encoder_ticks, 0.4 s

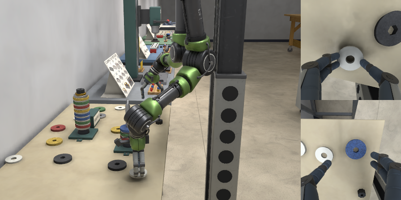R joints 72 -11 91 41 -76 94, 244 -497 88, 0 1 -100, -99 -10 0, 93, tips 0 -56 145, 12 54 147, -12 54 147. L joints 47 -23 92 32 -94 50, 230 294 36, 0 0 -100, 20 -98 0, 47, tips 0 30 145, 12 -34 146, -12 -34 147. Torso joints 836. Base. Camera 82 1358 631, 9 -95 -29, -100 -9 -1
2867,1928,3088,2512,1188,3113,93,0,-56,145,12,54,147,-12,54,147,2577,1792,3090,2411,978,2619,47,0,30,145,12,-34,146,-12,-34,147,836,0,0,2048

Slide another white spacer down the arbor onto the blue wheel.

2903,1961,2935,2536,1276,3017,93,0,-56,145,12,54,147,-12,54,147,2577,1792,3090,2411,978,2619,32,0,16,142,12,-24,145,-12,-22,144,836,0,0,2048
